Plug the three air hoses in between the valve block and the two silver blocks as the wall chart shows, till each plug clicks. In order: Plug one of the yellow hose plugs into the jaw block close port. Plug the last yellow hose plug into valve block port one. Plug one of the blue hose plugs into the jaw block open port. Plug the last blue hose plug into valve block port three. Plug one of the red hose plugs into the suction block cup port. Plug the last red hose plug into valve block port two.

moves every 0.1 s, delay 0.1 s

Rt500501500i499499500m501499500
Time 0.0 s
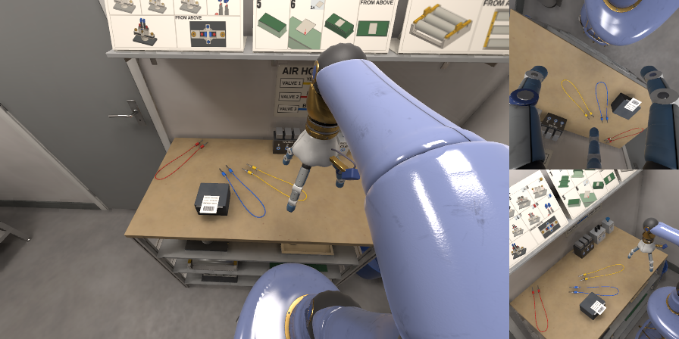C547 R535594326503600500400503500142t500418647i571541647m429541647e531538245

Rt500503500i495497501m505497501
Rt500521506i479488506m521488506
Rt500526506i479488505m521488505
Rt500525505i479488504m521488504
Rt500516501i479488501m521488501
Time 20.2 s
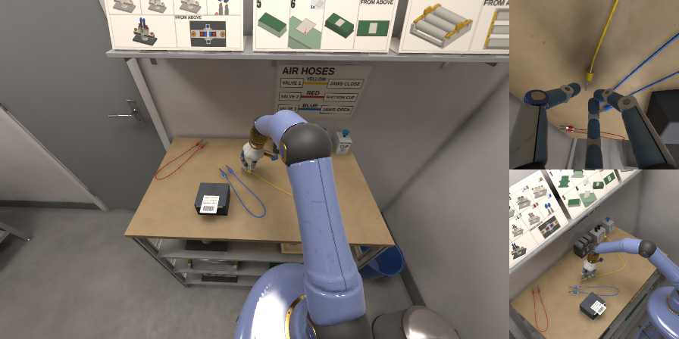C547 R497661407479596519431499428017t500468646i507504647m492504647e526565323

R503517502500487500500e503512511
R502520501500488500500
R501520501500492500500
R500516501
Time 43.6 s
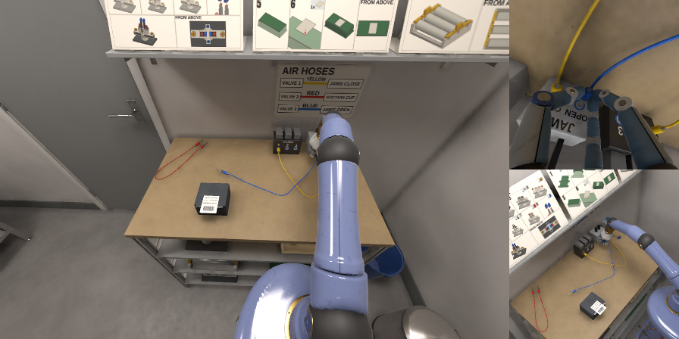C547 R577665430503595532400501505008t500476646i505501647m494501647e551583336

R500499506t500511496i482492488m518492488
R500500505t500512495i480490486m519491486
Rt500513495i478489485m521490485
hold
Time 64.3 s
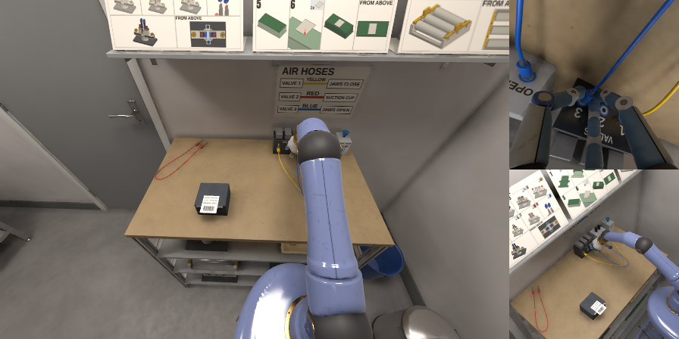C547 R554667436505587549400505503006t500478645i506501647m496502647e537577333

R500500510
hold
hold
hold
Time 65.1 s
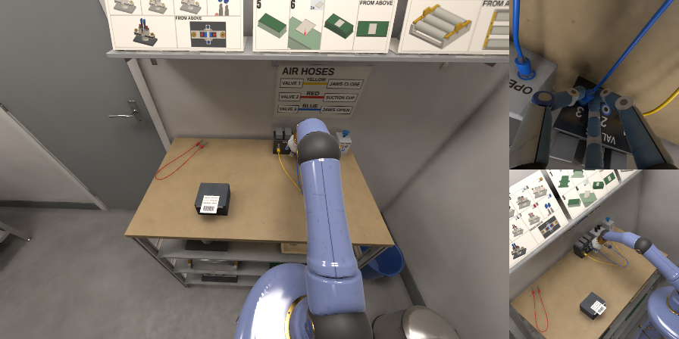C547 R554667437505587549400504502006t500478645i506501647m497502647e537578334

hold
Rt500511494i475488481m523487480
Rt500484500i501503500m496502500
Rt500484499
Rt500483498m497503500
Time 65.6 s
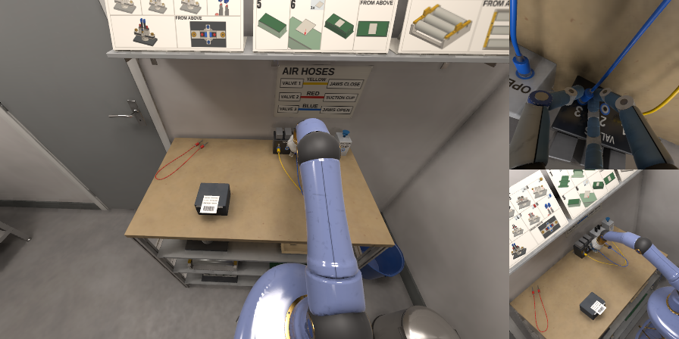C547 R554667437505587549400504502011t500472644i508501647m496501646e537577334

Rt500495500m494505502
Rt500505501m490505503
Rt500510502m486506505
Rt500508501m483506506
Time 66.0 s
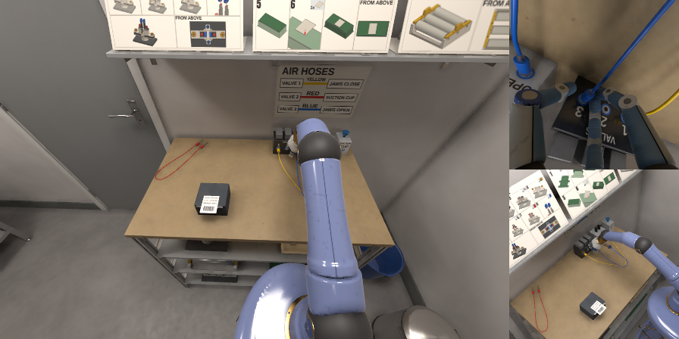C547 R554667437505587550400505502018t500464645i510504648m497504645e538578334

Rm480506507
Rt500502500m478506507
Rm477505507
Rm476505507
R500498503m477504506
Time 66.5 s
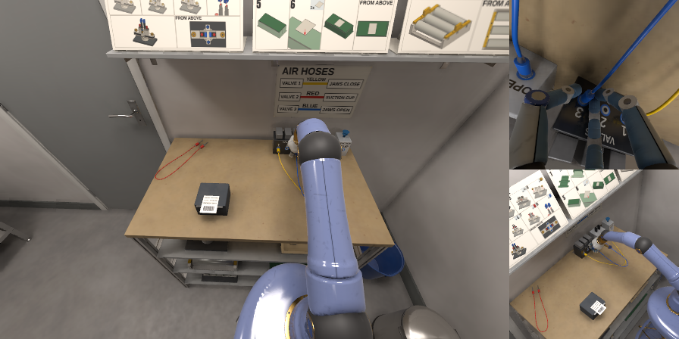C547 R554667437505587550400505501015t500471645i508505647m493504647e538577334

R500495501500501500500m477503506
R499491498500502501500m479502505
R499484492499504501500m482501503
R500478485498507501500m490500500e487482487
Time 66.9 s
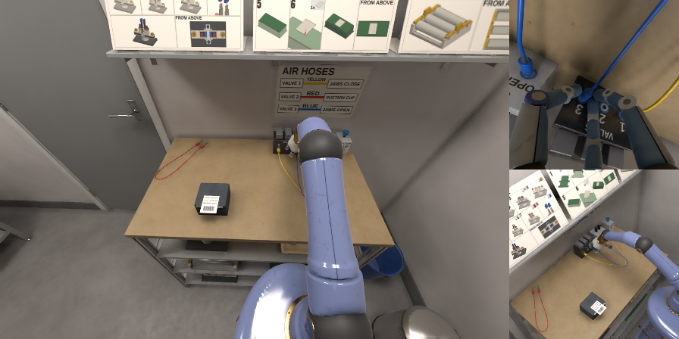C547 R554665435505587550400504503020t500471645i507504647m486505650e538575332

R500474479497514503500m498499498e480480484
R499475476496521505500t500499501
R500480479495524506500t500498501
R500487484495525507500
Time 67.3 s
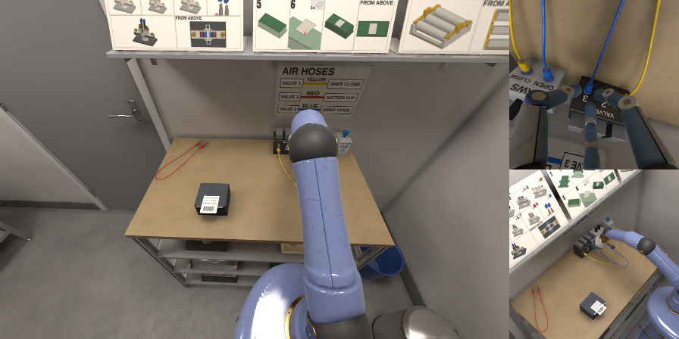C547 R554655425511589544403499526024t500470646i507504647m480504649e531567326

R500491488496523506500
R500493491497519505500
R500496494498514504500
R501498496499510503500t500499501
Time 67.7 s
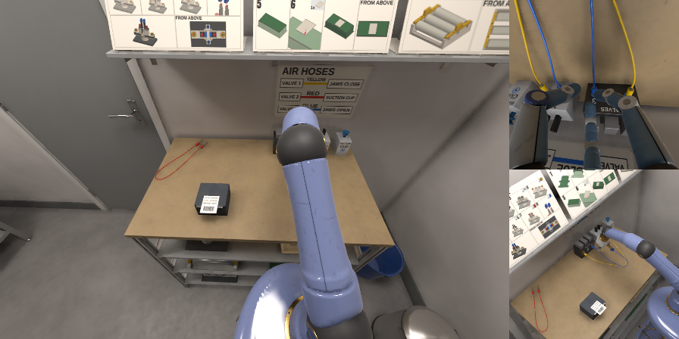C547 R554651420515592536416493554024t500469646i507504647m480504649e525566323

R500498497500506502500
R500499498500503501500
hold
R500500500
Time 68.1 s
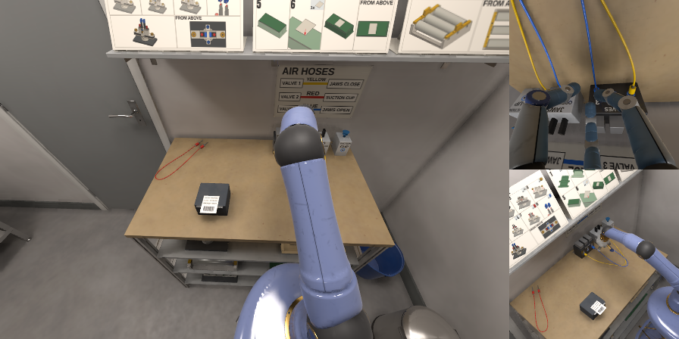C547 R553651418516593534421491561025t500468647i507504647m480504649e523566323

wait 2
B500501500
B500505500
B501511500
B501517500
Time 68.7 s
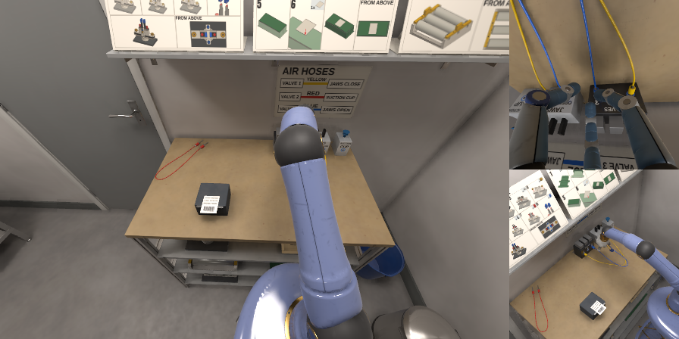C547 R553651418516593534421491561025t500468647i507504647m480504649e523566323

B501522500
B502527500
B503533500
B503537500
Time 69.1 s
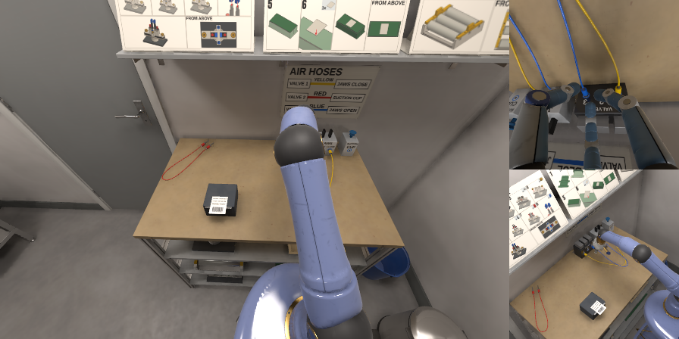C547 R553651418516593534421491561025t500468647i507504647m480504649e523566323

B502542500
B502545501
B503549501
B504552500
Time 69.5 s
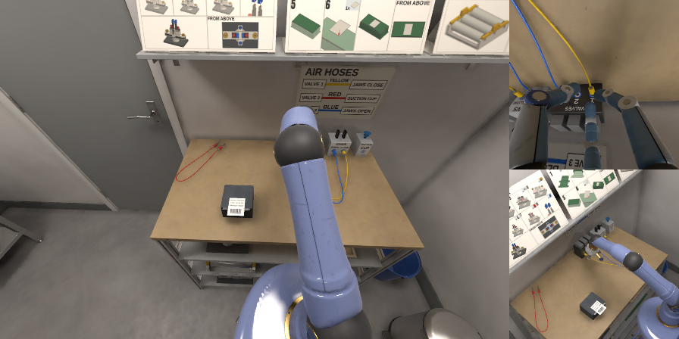C547 R553651418516593534421491561025t500468647i507504647m480504649e523566323

B504554500
B504557500
B504558501
B504559501
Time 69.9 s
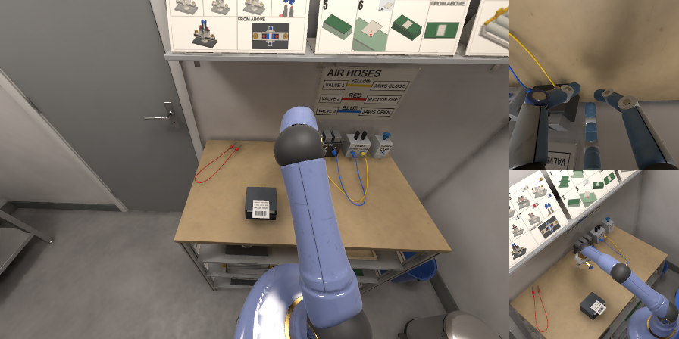C547 R553651418516593534421491561025t500468647i507504647m480504649e523566323

B503558500
B503558500
B504556501
B504556500
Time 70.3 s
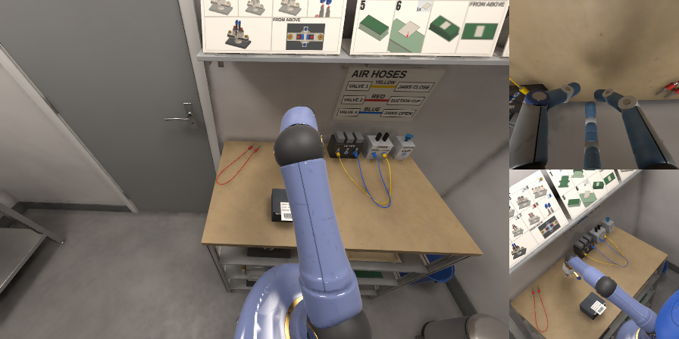C547 R554651418516593534421491561025t500468647i507504647m480504649e524566323

B503553500
B503550500
B503547500
B503543500
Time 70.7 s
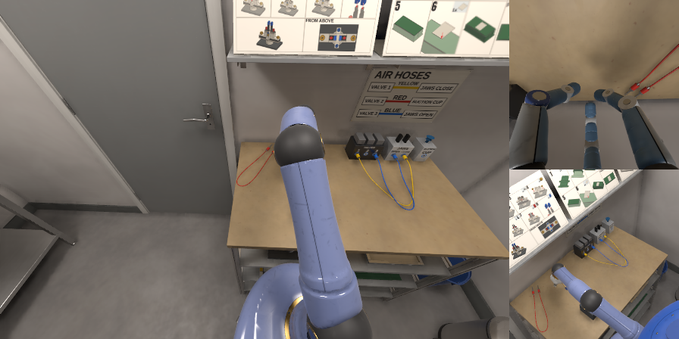C547 R554651418516593534421491561025t500468647i507504647m480504649e523566323

B503538501
B502534500
B502530500
B502525500
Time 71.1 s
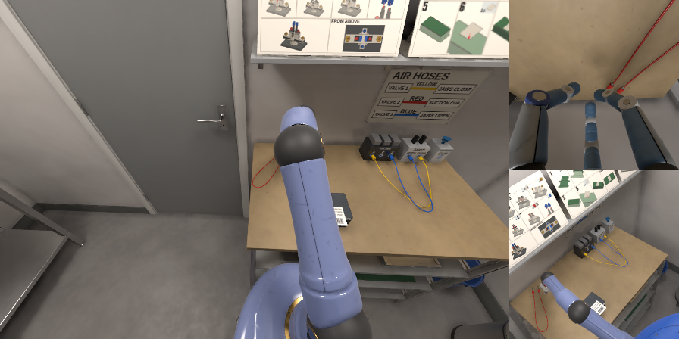C547 R554651418516593534421491561025t500468647i507504647m480504649e524566323

B501519500
B501512500
B501507500
hold
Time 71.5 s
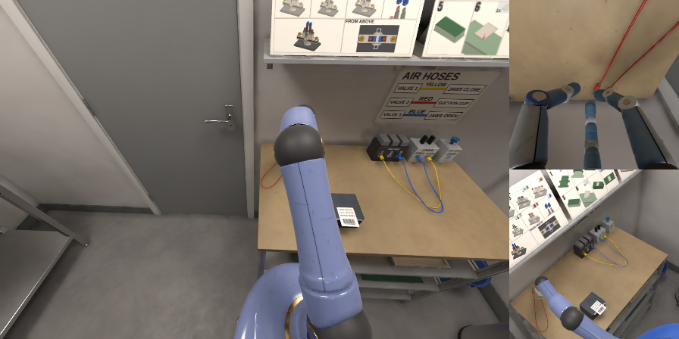C547 R554651418516593534421491561025t500468647i507504647m480504649e523566323

hold
hold
hold
hold
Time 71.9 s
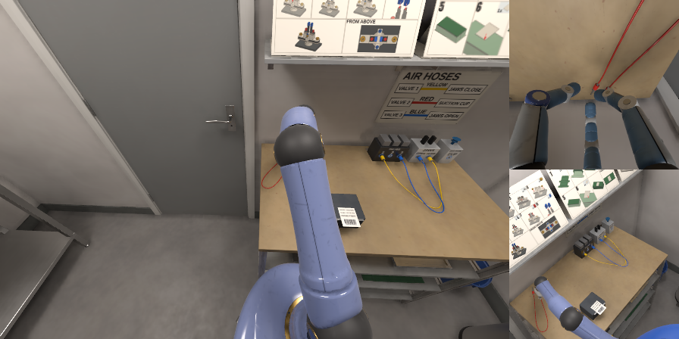C547 R554651418516593534421491561025t500468647i507504647m480504649e523566323

R501500504
R501501509
R502503517
R503504526
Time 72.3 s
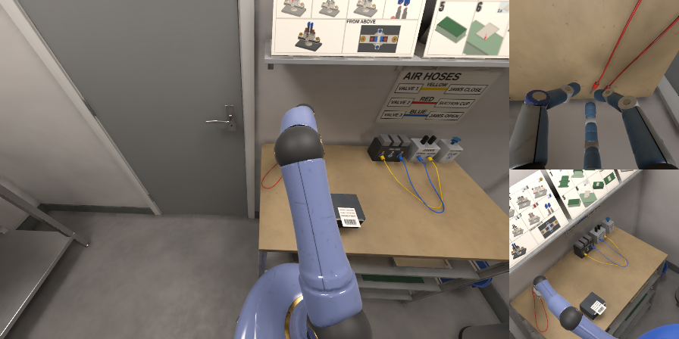C547 R554651421516593534421491561025t500468647i507504647m480504649e524568325

R503507534
R504509537
R504512534
R503513527
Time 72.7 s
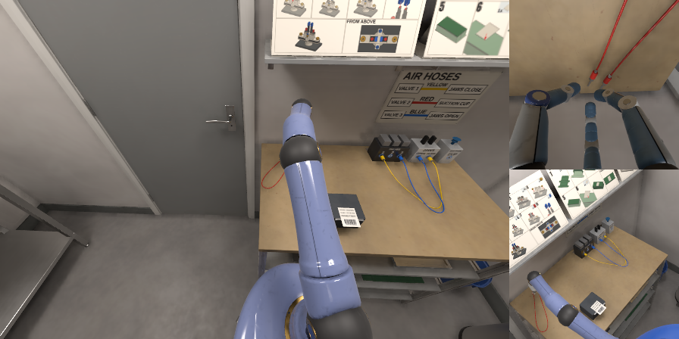C547 R555654435516593533421492561025t500468647i507504647m480504649e529581335

R501514518
R500513510
R500509505
R500504502
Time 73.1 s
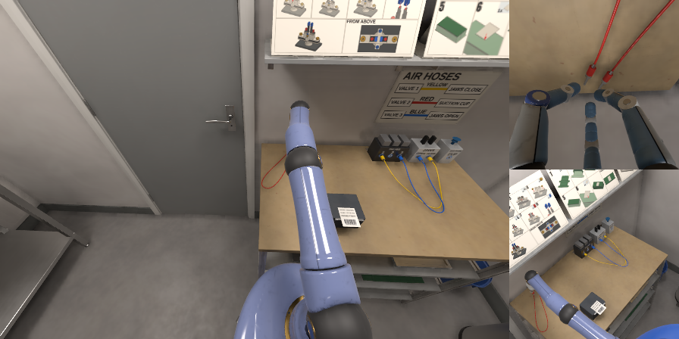C547 R556660442516593534421491561025t500468647i507504647m480504649e534595341

hold
hold
R499504500499500500500
R498509500498499499500
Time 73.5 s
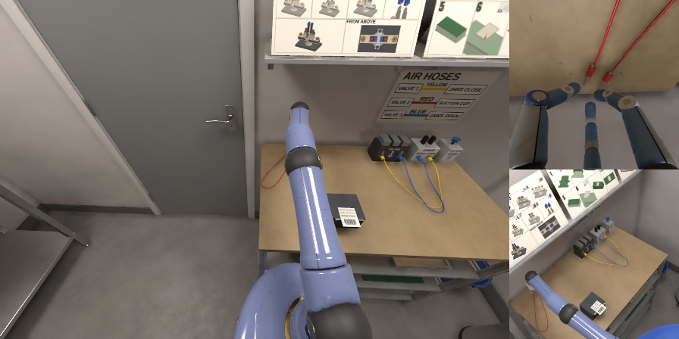C547 R556661442516593534421491561025t500468647i507504647m480504649e534595341

R498516500497498498500
R498521499497498498500
R499521500498499499500
R499517500
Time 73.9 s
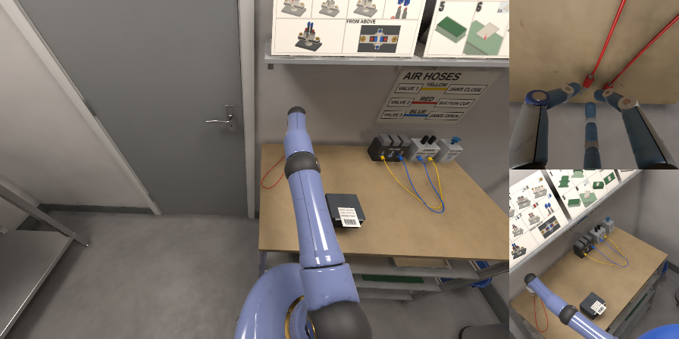C547 R555669442517594530420496559025t500468647i507504647m480504649e534601343

R500512500
R500510499
R501507499
R500505500
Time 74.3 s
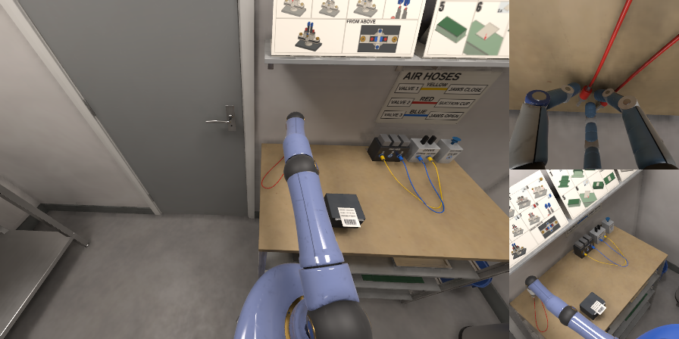C547 R555674442517594530420496559025t500468647i507504647m480504649e534604344

Rt500499500
R500504500t500499500
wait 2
Rt500502501i497498500m511501498
Rt500504501i496498500m513500498
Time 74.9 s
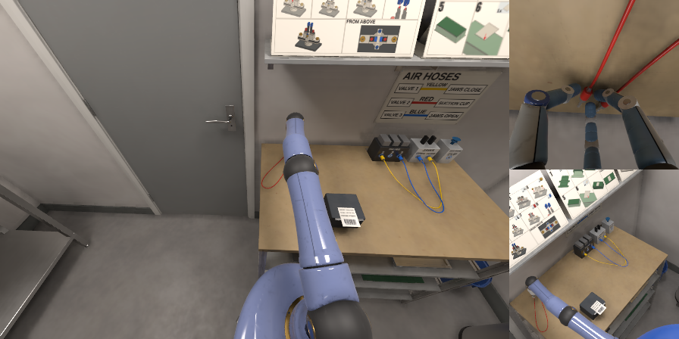C547 R555674442518594530420496559024t500469646i507504647m480504649e534604344

hold
Rt500505500m507498499
Rt500506499m506497499
Rt500506500
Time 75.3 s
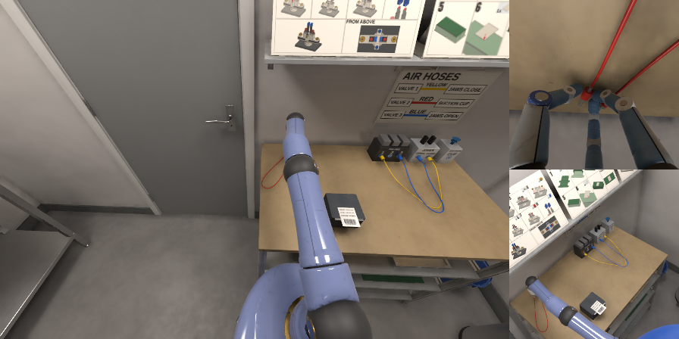C547 R555674442518594530420496559014t500471647i505503647m491505648e534604344

R498503501t500505500
R498501501t500501500i495498498m505498497
R499498501t500505497i490495494m509495494
R499494501t500508496i486493491m513493491
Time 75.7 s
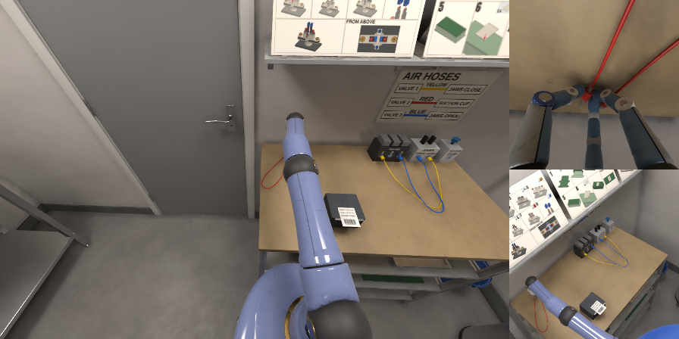C547 R555674442518594530420496559011t500475647i506503648m493504648e534604344

R500489500500500500500t500507497i488494493m511494493
R500487499t500505499i490495495m510496495
R500486500
R500485499i490496494
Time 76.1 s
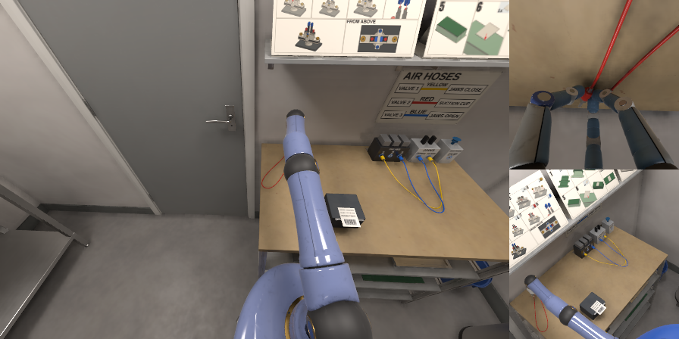C547 R555670442518594530420496559009t500475646i505501647m493502647e534603343

R500487500t500506498i489495494
R500490500
R500494500m511496494
R500496500
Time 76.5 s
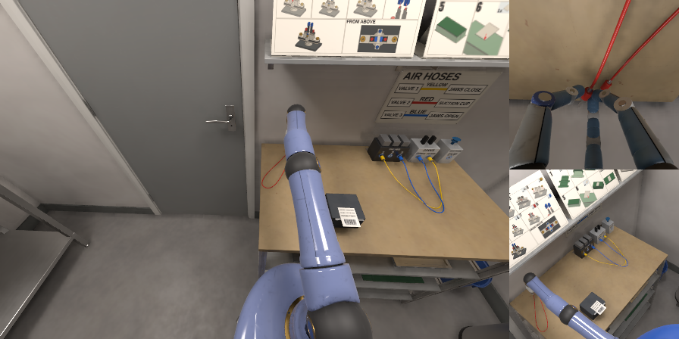C547 R555665442518594530420496559009t500475647i505501648m493502647e535601343

hold
hold
hold
R500495500500499500500t500507497i487494492m512495493
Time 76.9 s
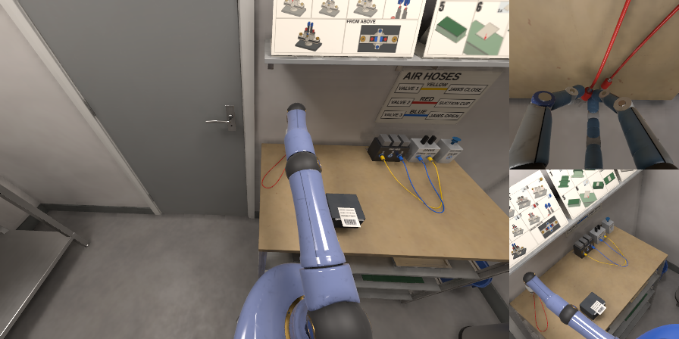C547 R555664442518594530420496559009t500475647i505501648m493502647e535601343

R502490499500498500500t500510496i484492490m516493491
R506485493500496500500t500511496i484492489m516492490
R512483485500493499500
R521485475500492499500t500511496i483491488m517492489e493455483
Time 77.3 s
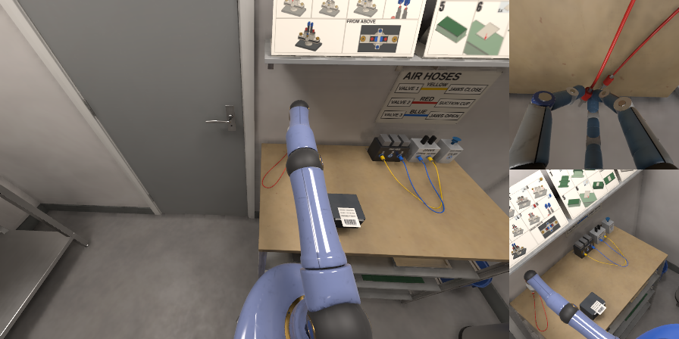C547 R556659440516594531417496556008t500476646i505501647m494502647e535596341

R528489467500491499500t500512495i481490487m519491488
R534493460499490499500t500514494i479489485m521490486
R537496455499489499500i478489484m521490485
R539497453499489499500
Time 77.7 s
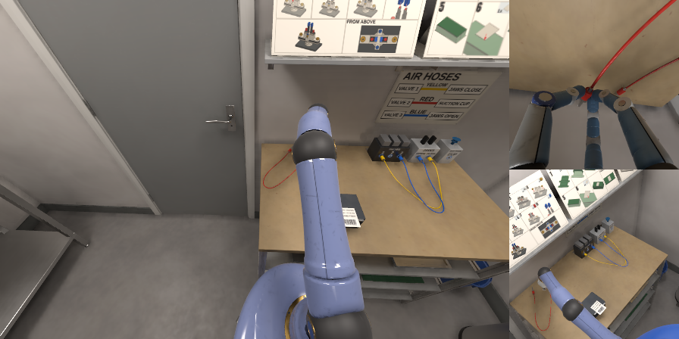C547 R569655426513593534410497543007t500477646i504501647m494501647e535576333

R540498452499490498500t500514494m521490485
R540498453499490498500
R538498455499489499500
R536498458499490499500
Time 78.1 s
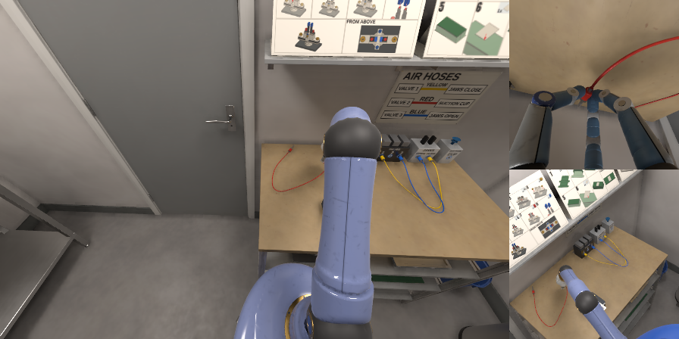C547 R587654406510593536404499528007t500477646i504501647m494501647e545561320

R534498461499491499500e521487480
R529500467499492500500
R524500473500494500500t500509496i483492489m516493490
R519499480500495500500
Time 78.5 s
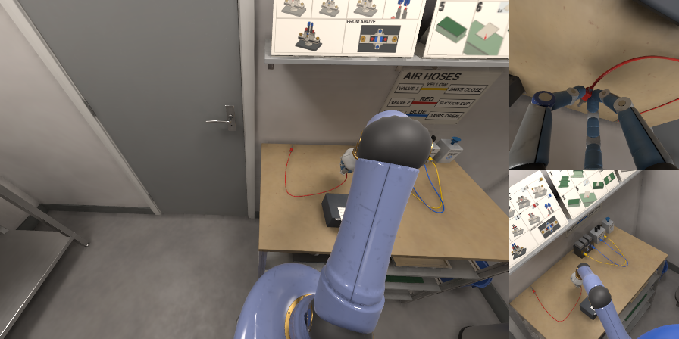C547 R600654390506593537401500515007t500477646i504501647m494501647e556554311

R513499486499497500500
R508499492499498500500
hold
R502499499
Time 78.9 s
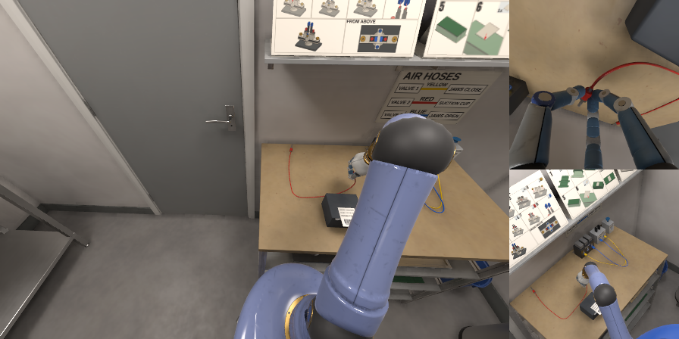C547 R605653385504593537401501510007t500476646i505501647m494501647e560552307

R501500500
hold
hold
hold
B500498500
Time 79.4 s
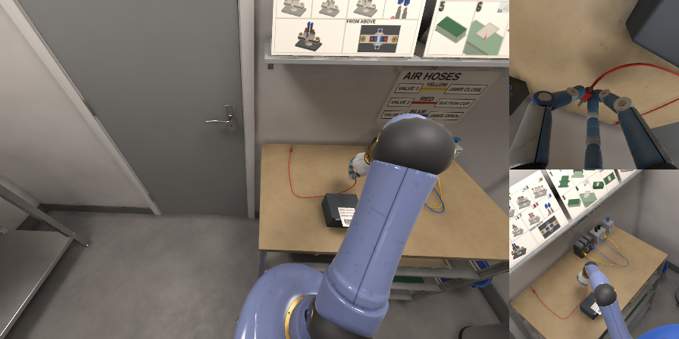C547 R606654385504593536401501510007t500477646i505501647m494501647e560553307

B500493500
B500487500
B500481500
B500476500
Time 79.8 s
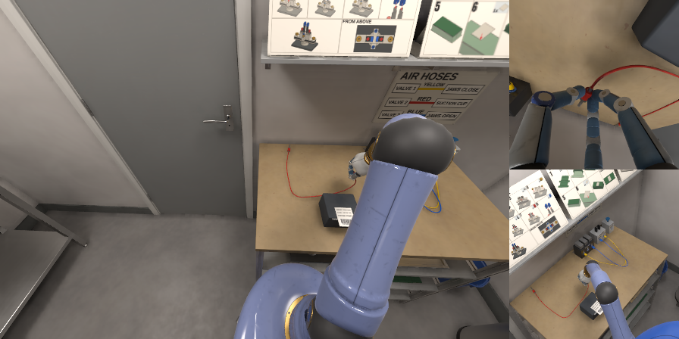C547 R606654385504593536401501510007t500477646i505501647m494501647e559553307

B499471500
B499466499
B500462499
B500457500
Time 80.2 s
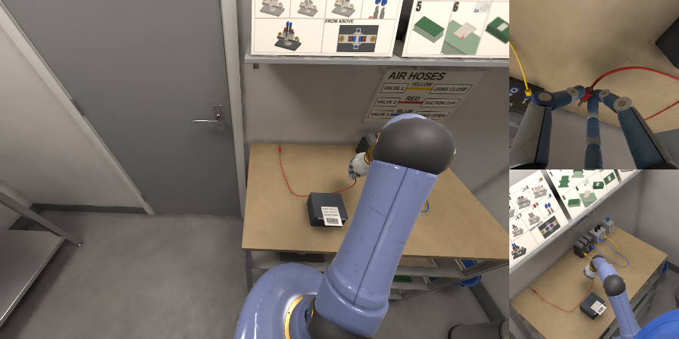C547 R606653385505593537401501510007t500477646i505501647m494501647e558553308

B499454500
B499451500
B499448500
B499445499
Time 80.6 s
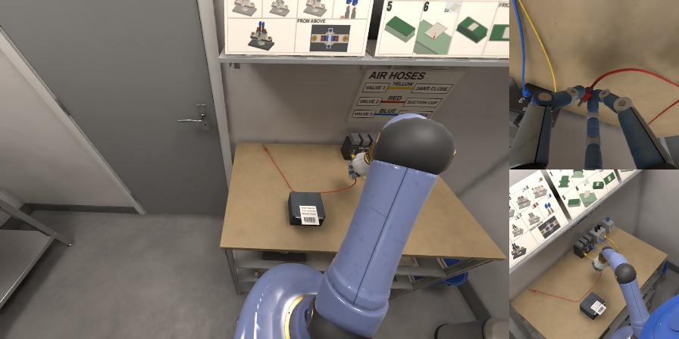C547 R606653385504593537401501510007t500477646i505501647m494501647e557553308

B499443499
B500442500
B500441500
B499441499
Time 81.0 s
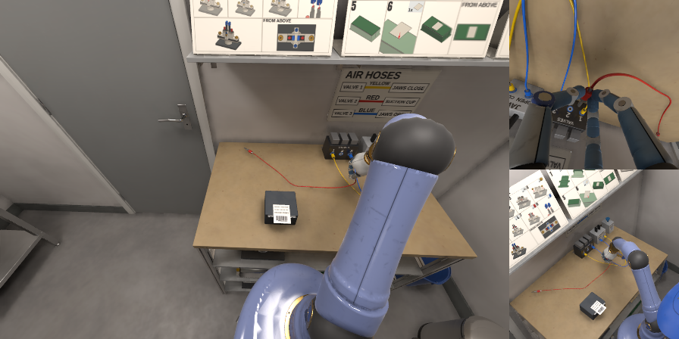C547 R606653385504593536401501510007t500477646i505501647m494501647e557553307

B499441499
B499441500
B499443500
B499445499
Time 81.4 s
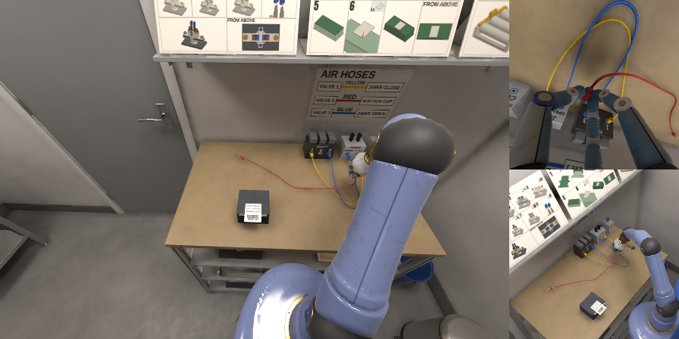C547 R606654385504593536401501510007t500477646i505501647m494501647e557553307

B499447499
B499450500
B500453500
B500457500
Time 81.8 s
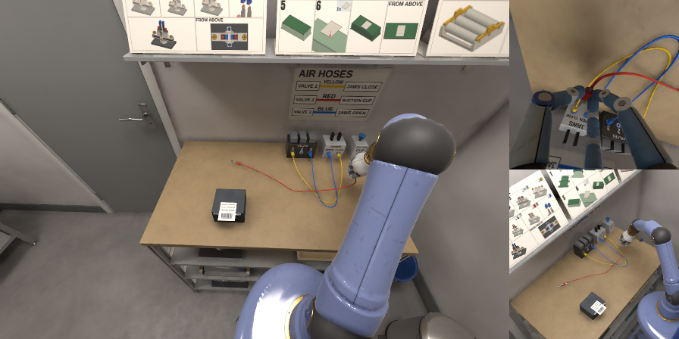C547 R606654385504593536401500510007t500477646i505501647m494501647e557553307

B499461500
B499465500
B500470499
R499500500500500499500 B500475499
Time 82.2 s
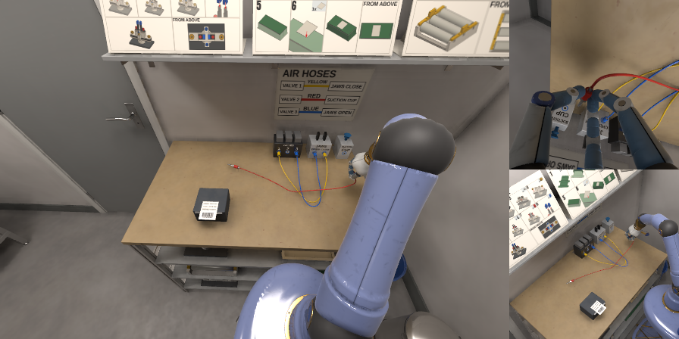C547 R606653385504593537401500510007t500477646i505501647m494501647e558553308

B500481500
B500486500
B500491500
hold
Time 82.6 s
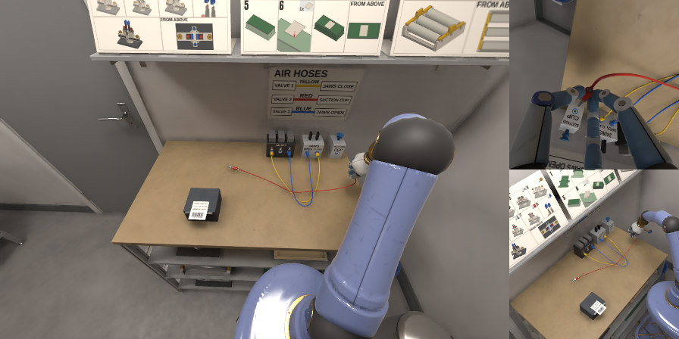C547 R606654385505593537401501510007t500477646i505501647m494501647e559552307

R499499500
hold
hold
hold
